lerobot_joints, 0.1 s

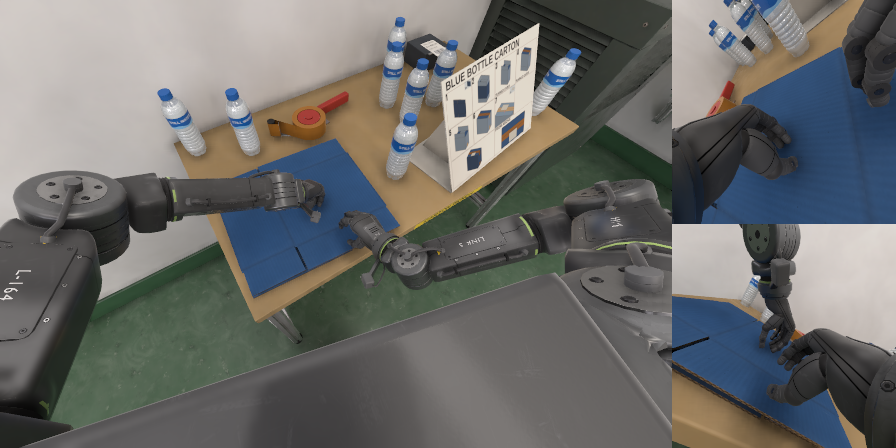R joints 43 59 -103 123 -42 -55 117, 404 -137 50, 42 28 -86, 87 15 47, 29, tips 13 19 104, 18 60 105, 3 60 105, -10 61 102, -23 63 92. L joints 76 8 -117 78 45 -31 58, 518 -84 24, 1 0 -100, -71 70 0, 20, tips 12 -24 104, 17 -55 105, 3 -58 105, -10 -59 102, -23 -60 92. Torso joints 719. Base. Head -17 60. Camera 116 -20 632, 48 -15 -87, -29 -96 0
{"right_j1.pos": 43.5, "right_j2.pos": 58.9, "right_j3.pos": -103.4, "right_j4.pos": 123.2, "right_j5.pos": -42.3, "right_j6.pos": -54.8, "right_j7.pos": 116.9, "right_grip.pos": 36, "right_thumb_x.pos": 13.1, "right_thumb_y.pos": 18.5, "right_thumb_z.pos": 104.3, "right_index_x.pos": 17.6, "right_index_y.pos": 60.3, "right_index_z.pos": 105.4, "right_middle_x.pos": 3.4, "right_middle_y.pos": 60.3, "right_middle_z.pos": 104.9, "right_ring_x.pos": -10.4, "right_ring_y.pos": 61.1, "right_ring_z.pos": 102.3, "right_little_x.pos": -23.2, "right_little_y.pos": 62.6, "right_little_z.pos": 92.1, "left_j1.pos": 76.3, "left_j2.pos": 7.9, "left_j3.pos": -117.1, "left_j4.pos": 77.7, "left_j5.pos": 44.6, "left_j6.pos": -31.5, "left_j7.pos": 57.7, "left_grip.pos": 24, "left_thumb_x.pos": 11.6, "left_thumb_y.pos": -24.3, "left_thumb_z.pos": 103.6, "left_index_x.pos": 17.1, "left_index_y.pos": -55.5, "left_index_z.pos": 104.8, "left_middle_x.pos": 3.5, "left_middle_y.pos": -57.6, "left_middle_z.pos": 104.8, "left_ring_x.pos": -10.5, "left_ring_y.pos": -58.6, "left_ring_z.pos": 102.3, "left_little_x.pos": -23.1, "left_little_y.pos": -59.8, "left_little_z.pos": 91.6, "t1.pos": 718.9, "forward.pos": 0.0, "left.pos": 0.0, "turn_left.pos": 0.0, "pan.pos": -17.0, "tilt.pos": 59.9}

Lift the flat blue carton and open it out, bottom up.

{"right_j1.pos": 43.4, "right_j2.pos": 59.0, "right_j3.pos": -103.3, "right_j4.pos": 123.2, "right_j5.pos": -42.6, "right_j6.pos": -54.7, "right_j7.pos": 117.1, "right_grip.pos": 36, "right_thumb_x.pos": 12.9, "right_thumb_y.pos": 18.9, "right_thumb_z.pos": 104.0, "right_index_x.pos": 17.6, "right_index_y.pos": 60.2, "right_index_z.pos": 105.4, "right_middle_x.pos": 3.4, "right_middle_y.pos": 60.3, "right_middle_z.pos": 104.9, "right_ring_x.pos": -10.4, "right_ring_y.pos": 61.1, "right_ring_z.pos": 102.3, "right_little_x.pos": -23.1, "right_little_y.pos": 62.5, "right_little_z.pos": 92.1, "left_j1.pos": 75.7, "left_j2.pos": 7.6, "left_j3.pos": -117.4, "left_j4.pos": 77.1, "left_j5.pos": 44.5, "left_j6.pos": -31.2, "left_j7.pos": 57.6, "left_grip.pos": 29, "left_thumb_x.pos": 12.4, "left_thumb_y.pos": -21.8, "left_thumb_z.pos": 104.1, "left_index_x.pos": 17.7, "left_index_y.pos": -57.7, "left_index_z.pos": 105.5, "left_middle_x.pos": 3.5, "left_middle_y.pos": -57.9, "left_middle_z.pos": 104.9, "left_ring_x.pos": -10.4, "left_ring_y.pos": -58.9, "left_ring_z.pos": 102.2, "left_little_x.pos": -23.1, "left_little_y.pos": -60.0, "left_little_z.pos": 91.6, "t1.pos": 718.4, "forward.pos": 0.0, "left.pos": 0.0, "turn_left.pos": 0.0, "pan.pos": -16.9, "tilt.pos": 59.9}
